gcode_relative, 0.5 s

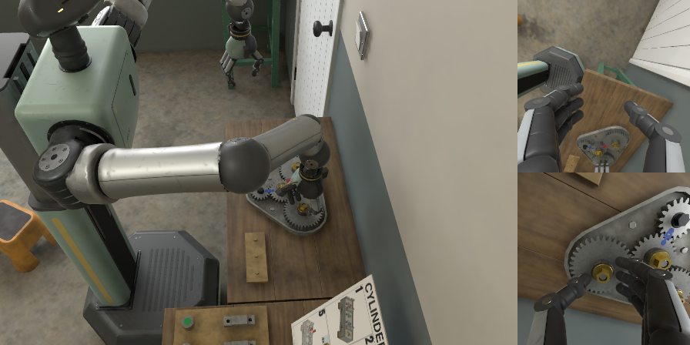R 569 -71 60, -3 5 -100, -48 87 6, 36, tips 0 -28 145, 23 25 146, 0 26 147, -23 25 146. L 400 339 192, 0 0 -100, 95 31 0, 60, tips 0 40 145, 23 -38 147, 0 -38 147, -23 -38 147. Base. Camera 432 -778 1093, 1 62 -78, 100 -2 -1

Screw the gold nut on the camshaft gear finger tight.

T1 G91 G1 X0.9 Y0.1 Z0.1 A-0.2 B0.3 C56.7 S35.9
T2 G91 G1 X0.0 Y0.0 Z0.0 A0.0 B0.0 C0.0 S58.8
